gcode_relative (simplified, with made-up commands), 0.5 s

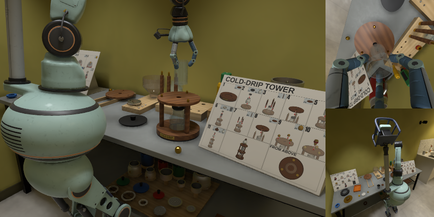R 316 -268 303, 11 0 -99, 99 0 11, 53, tips 0 -36 146, 29 16 146, -30 16 146. Base. Camera -582 -761 473, 79 51 -34, 54 -84 0

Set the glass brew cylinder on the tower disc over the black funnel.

G91 G1 X-9.2 Y-0.6 Z-13.7 A0.0 B0.0 C0.0 S38.0
